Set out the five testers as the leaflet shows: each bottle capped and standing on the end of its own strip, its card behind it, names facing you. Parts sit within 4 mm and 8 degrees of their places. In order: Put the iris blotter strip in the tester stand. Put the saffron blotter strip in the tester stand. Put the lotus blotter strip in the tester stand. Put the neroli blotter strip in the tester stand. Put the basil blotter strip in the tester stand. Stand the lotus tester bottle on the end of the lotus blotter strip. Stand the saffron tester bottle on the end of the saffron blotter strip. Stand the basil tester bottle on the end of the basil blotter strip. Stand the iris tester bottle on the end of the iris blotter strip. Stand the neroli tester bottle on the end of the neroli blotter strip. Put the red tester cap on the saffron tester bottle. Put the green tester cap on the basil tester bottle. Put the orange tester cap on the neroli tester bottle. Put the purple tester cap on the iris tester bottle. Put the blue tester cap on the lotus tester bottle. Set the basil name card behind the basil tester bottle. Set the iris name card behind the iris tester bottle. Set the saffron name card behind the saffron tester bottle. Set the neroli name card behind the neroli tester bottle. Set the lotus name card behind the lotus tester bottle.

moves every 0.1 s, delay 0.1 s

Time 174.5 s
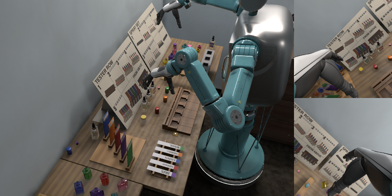C542 R528672583500600500406500534096t515488623i521606624m504606625e574655637 L514692477500600500594500466096t515512623i521394624m504394625e577689429

hold
B500503500
B499510500
B498521500
B496531500
B495540500
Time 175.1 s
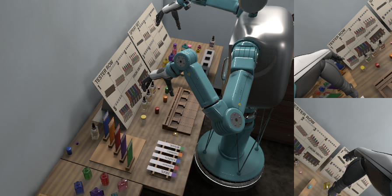C542 R526672576500600500406500534096t515488623i521606624m504606625e572655629 L512692469500600500594500466096t515512623i521394624m504394625e575689421

B495548500
B494555499
B493560499
B493564500
B493566500
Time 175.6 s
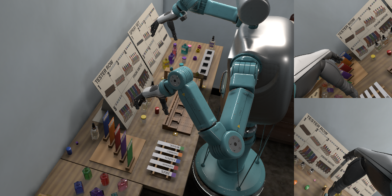C542 R519672546500600500406500535096t515488623i521606624m504606625e565655599 L505692439500600500594500466096t515512623i521394624m504394625e567689391

B493566500
B493565500
B493562500
B493557499
B494551499
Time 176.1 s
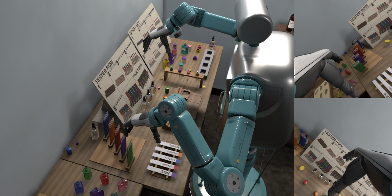C542 R510672511500600500406500535096t515488623i521606624m504606625e557655565 L496693405500600500594500466096t515512623i521394624m504394625e559689357

B495544500
B496536500
B497526500
B499516500
B500507500
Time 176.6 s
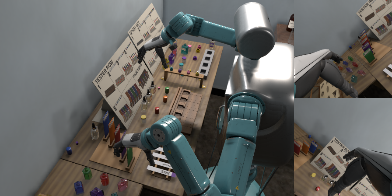C542 R506672494500600501406500535096t515488623i521606624m504606625e552655547 L492693388500600500594500466096t515512623i521394624m504394625e554689340

hold
hold
hold
hold
hold
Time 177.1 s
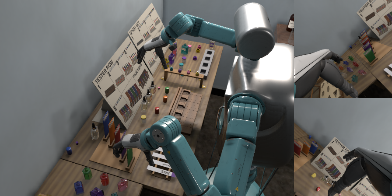C542 R506672494500600500406500535096t515488623i521606624m504606625e552655547 L492692388500600500594500466096t515512623i521394624m504394625e554689340

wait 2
Li499500500m500507500
Li497500500m500533494
Li495500500m501555473
Li495500500m502551457
Lm501528461
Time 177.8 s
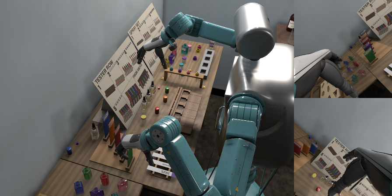C542 R506672494500600500406500535096t515488623i521606624m504606625e552655547 L492692388500600500594500466076t515512623i517395624m505448600e554689340

hold
Lm501503491
Lm501501494
hold
hold
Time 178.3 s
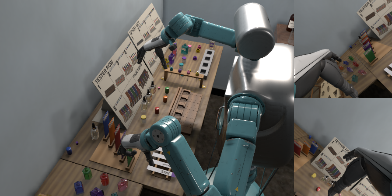C542 R506672494500600500406500535096t515488623i521606624m504606625e552655547 L492692388500600500594500466072t515512623i515395624m507457575e554689340

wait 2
R501496500 L500497500
R501488500e502490498 L501489500e498495503
R501481499e505483497 L501480500e498488504
R501478499e506481496 L501477500e500481503
R500482500e505485497 L500482500e501483501
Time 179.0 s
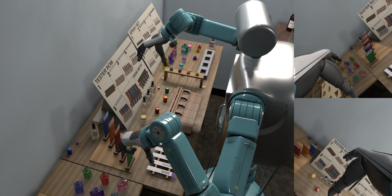C542 R506666494500600500406499535096t515488623i521606624m504606625e554649546 L492686388500600500594500466072t515512623i515395624m507457574e553684341

R498490501 L499490500e500490501
R498498501 L498497500e498498502
Le499501501
hold
hold
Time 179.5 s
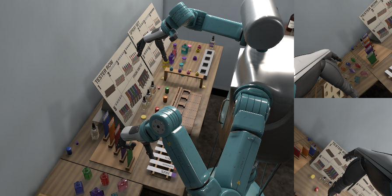C542 R506663494500600500406500535096t515488623i521606624m504606625e555647546 L492683388500600500594500466072t515512623i515395624m507457574e553682341

hold
L500500501
hold
R500500500
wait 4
L507510503500507500500t500499500i500505501
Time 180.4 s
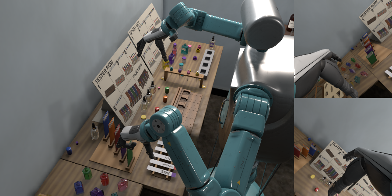C542 R506662494500600500406500535096t515488623i521606624m504606625e555647546 L492683388500600500594500466072t515512623i515395624m507457574e553681341

L515520507500514500500t500494502i500512502
L517525509500518500500t500488501i500516498
L516525509500518500500t500486500i500514494
L516525509500518500500t500489498i500512487
L516526509500518500500t500491493i501511485
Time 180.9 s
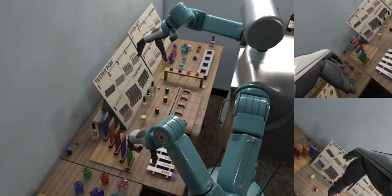C542 R506662494500600500406500535096t515488623i521606624m504606625e555647546 L499693392500600500582501442048t515499624i515414621m507457574e560695345

L517526510500518500500t500489486i501510489
L517525510500519499500t500489485i501510495
L517525509500519499500t501489489i501509499
L517526510500518500500t501489495i501505500
L517527510500518500500t501490498i500505500
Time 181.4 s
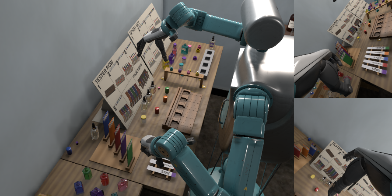C542 R506662494500600500406500535096t515488623i521606624m504606625e555647546 L507706396500600500560500420026t516484609i517429608m507457574e567701348

L517526510500518500500t500496499i500502499
L517525510500518500500t500496498i501507497m500500498
L518525511500518499500t500502500i500501500m499500500
L518526511500518499500t501498500
L517526510500518500500t500498499i500502500
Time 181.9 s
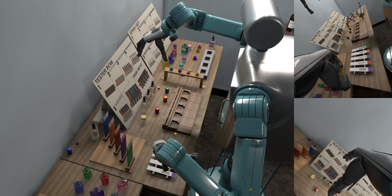C542 R506662494500600500406500535096t515488623i521606624m504606625e555647546 L517721402500600500527500404014t517475606i518436607m506457574e576706351

L516526509500518500500t501490497i502509497m500500497
L516525509500518500500t500499500i500500501m500499500
L515526509500518500500i499496501e504505504
L513527508500518500500t500503502
L510528506500518500500m500500501
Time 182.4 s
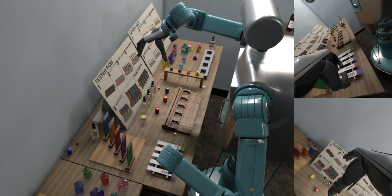C542 R506662494500600500406500535096t515488623i521606624m504606625e555647546 L525735407500600500494500400011t517472606i518435607m506456574e579708352

L508528504500517500500
L505528503500514500500
L502525501500510500500
L500515500500505500500
hold
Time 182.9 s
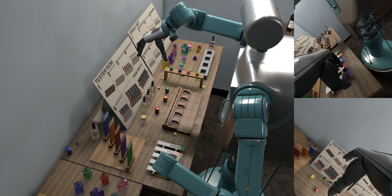C542 R506662494500600500406500535096t515488623i521606624m504606625e555647545 L528749409500600500469500405012t517472607i517434607m506456574e578709353

hold
hold
hold
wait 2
L500506502
L500511502
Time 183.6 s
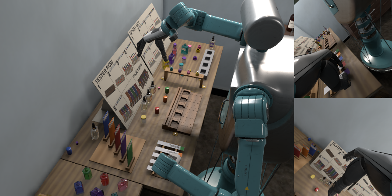C542 R506662494500600500406500535096t515488623i521606624m504606625e555647545 L528750409500600500469500405012t517472607i517434607m506456574e578709353

L500512501
L500509500
L500505500
hold
hold
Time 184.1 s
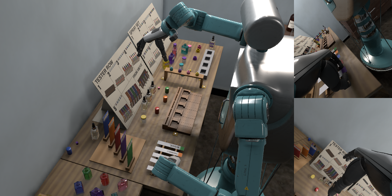C542 R506662494500600500406500535096t515488623i521606624m504606625e555647545 L528755410500600500469500405012t517472607i517434607m506456574e578710354

hold
Lt500496500i500504501
Lt500498499i500501500m500500499
Lt500498500i500502500m501500500
Lt500501499i500501499
